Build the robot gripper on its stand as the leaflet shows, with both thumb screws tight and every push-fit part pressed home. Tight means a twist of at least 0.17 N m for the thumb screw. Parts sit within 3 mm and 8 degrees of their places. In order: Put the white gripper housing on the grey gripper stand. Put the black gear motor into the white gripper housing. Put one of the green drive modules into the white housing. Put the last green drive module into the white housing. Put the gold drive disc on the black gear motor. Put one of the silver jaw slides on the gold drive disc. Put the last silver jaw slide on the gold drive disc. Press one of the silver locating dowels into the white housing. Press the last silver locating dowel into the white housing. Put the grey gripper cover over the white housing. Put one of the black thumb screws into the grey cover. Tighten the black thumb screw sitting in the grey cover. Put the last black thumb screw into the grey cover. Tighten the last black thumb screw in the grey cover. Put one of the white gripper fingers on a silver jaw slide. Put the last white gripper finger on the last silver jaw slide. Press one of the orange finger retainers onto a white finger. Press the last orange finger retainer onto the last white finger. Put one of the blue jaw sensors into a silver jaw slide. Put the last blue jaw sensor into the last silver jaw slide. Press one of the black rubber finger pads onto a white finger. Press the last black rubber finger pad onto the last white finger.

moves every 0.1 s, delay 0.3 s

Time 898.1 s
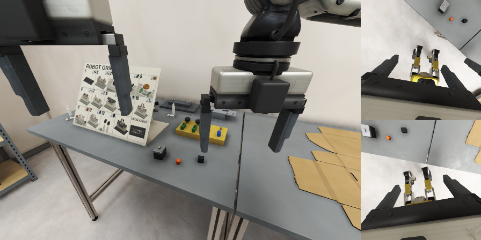C528 R525540297500600500600500499110e594498279 L467521295500600500600500499110e404483262 E500528

hold
R500498500 L500498500
R500494500e500494500 L500494500e500494500
R500488500e500487500 L500488500e500487500
R500483500e500482500 L500483500e500482500
R500478500e500480500 L500478500e500480500
R500473500e499478499 L500473500e501478500
R500476500e499478500 L500476500e501478500
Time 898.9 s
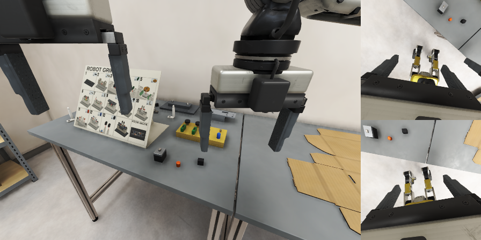C528 R525540297500600500600500499110e594499279 L467521295500600500600500499110e405484262 E500528

R500480500e500479500 L500480500e500479500
R500481500e500480500 L500481500e500480500
R500479500e500480500 L500480500e500480500
R500479500e500479500 L500479500e500479500
R500479500e500479500 L500478500e500479500
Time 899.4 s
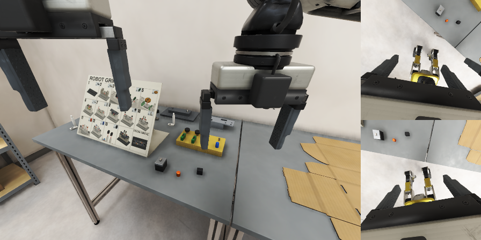C528 R525539297500600500600500499110e594499278 L467520295500600500600500499110e405484262 E500528

R500479500e500479500 L500479500e500479500
R500479500e500479500 L500480500e500479500
R500480500e500479500 L500481500e500479500
R500480500e500480500 L500480500e500480500
R500480500e500480500 L500480500e500480500
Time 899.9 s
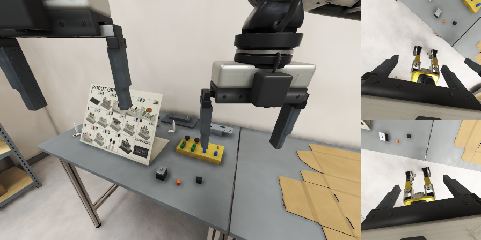C528 R526538297500600500600500499110e594499278 L467520295500600500600500499110e405484262 E500528

R500480500e500480500 L500480500e500480500
R500481500e500480500 L500481500e500480500
R500483500e501481500 L500482500e499481500
R500487500e501482501 L500486500e498482501
R500493500e501489501 L500492500e499488501
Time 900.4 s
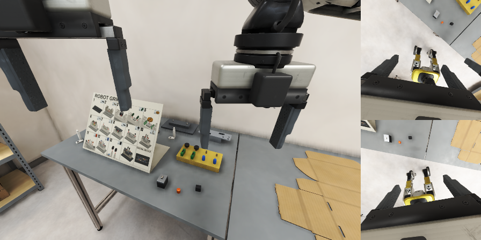C528 R525538297500600500600500499110e594499278 L467520295500600500600500499110e405484262 E500528

L500498500
hold
hold
hold
hold
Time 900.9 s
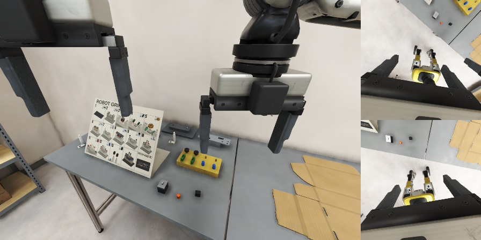C528 R525541297500600500600500499110e594498279 L467522295500600500600500499110e404483262 E500528

L493503499
L485507499
L474512498
L465517497
L457521496e467526484
L453523496e466530481
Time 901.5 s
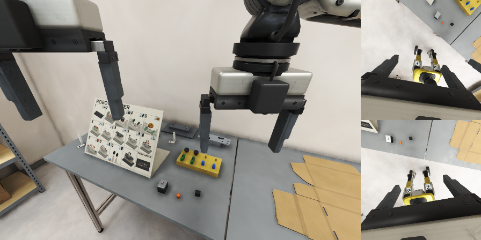C528 R525541297500600500600500499110e594498279 L462524294500600500600500499110e402485261 E500528

L453523496e468533480
L455522496e472534481
L461519496e478531483
L469516497
L478513498
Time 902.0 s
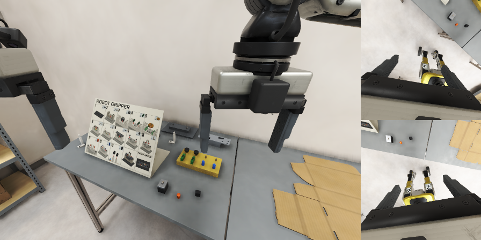C528 R525540297500600500600500499110e594498279 L438536292501600500600499499110e384500253 E500528

L487509499
L494505500
hold
hold
hold
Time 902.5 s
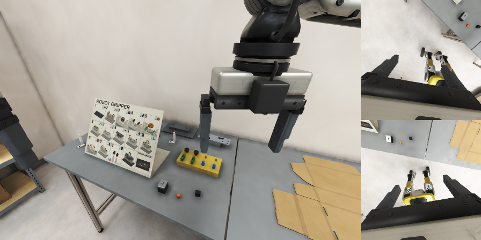C528 R525541297500600500600500499110e594498279 L425543291500600500600500499110e376513246 E500528

B500500503
B500500511
B500500523
L499500499 B500500536
B500500547
R499500500 B500500556
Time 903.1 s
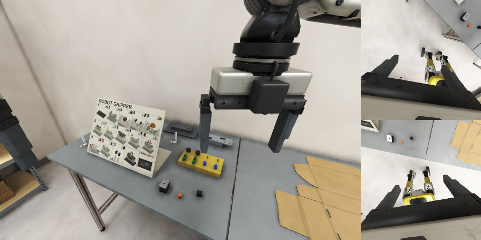C528 R525541297500600500600500499110e595498278 L425543291500600500600500499110e375513247 E500528

B500500564
B500500570
B500500574
B500500576
B500500576
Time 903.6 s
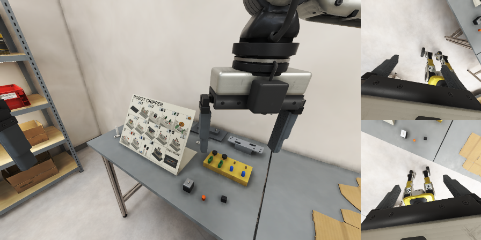C528 R525541297500600500600500499110e596498276 L425543291500600500600500499110e376514249 E500528

B500500574
B500500570
B500500563
B500500555
B500500545
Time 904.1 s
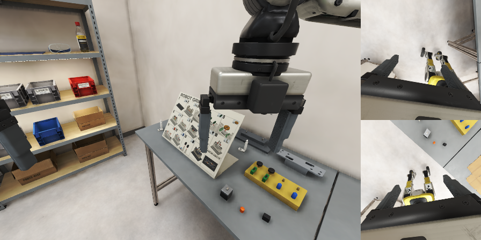C528 R525541297500600500600500499110e596498276 L425543291500600500600500499110e376514249 E500528

B500500535
B500500523
B500500510
R501500500 L501500501 B503500503
B510500503
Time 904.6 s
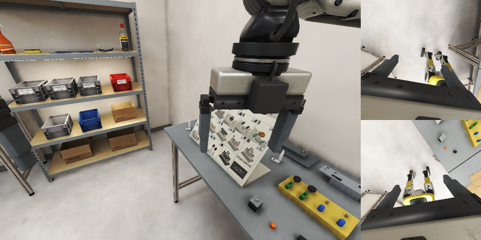C528 R525541297500600500600500499110e595498278 L425543291500600500600500499110e376514247 E500528

B519500508
B527500512
B535501515
B542501517
R500500501 B548501520
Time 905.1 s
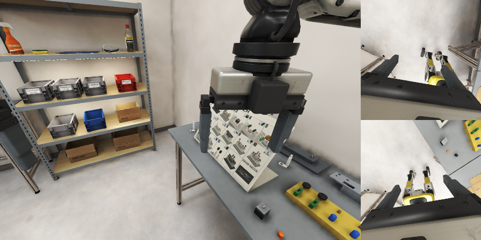C528 R525540297500600500600500499110e594498277 L425543291500600500600500499110e375513245 E500528

B554501523
L500500500 B559501525
R499500501 B563501527
B566502528
B569502529
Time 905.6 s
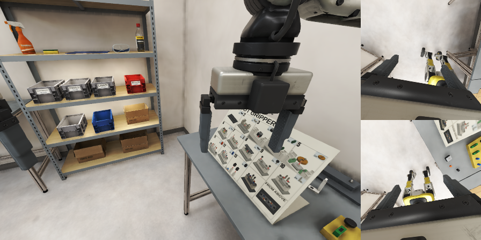C528 R525540297500600500600500499110e595498275 L425543291500600500600500499110e376513244 E500528

B570502529
B570502530
B569502530
L499500500 B568502529
B565502527
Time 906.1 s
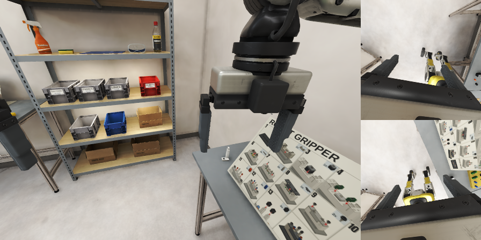C528 R525540297500600500600500499110e595498274 L425543291500600500600500499110e376513243 E500528

B561501525
B556501524
B551501522
B545501519
R500500499 B538500516
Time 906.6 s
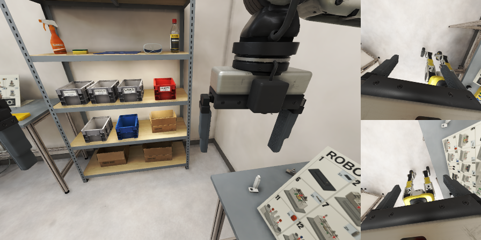C529 R525540297500600500600500499110e594498278 L425543291500600500600500499110e375513245 E500528

B530500513
B522500509
B514500506
B506500503
hold
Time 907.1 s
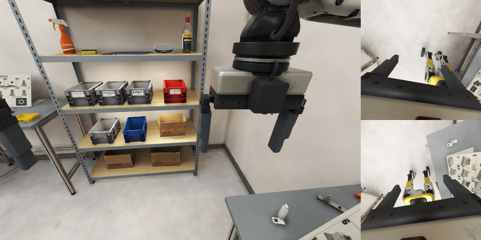C529 R525541297500600500600500499110e594498277 L425543291500600500600500499110e375513244 E500528

hold
E493503
E470513
E438526
E410538
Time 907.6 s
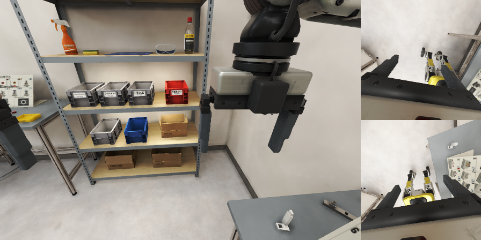C528 R525540297500600500600500499110e594498279 L425543291500600500600500499110e375513246 E500528

E398542
E408538
E437526
hold
hold
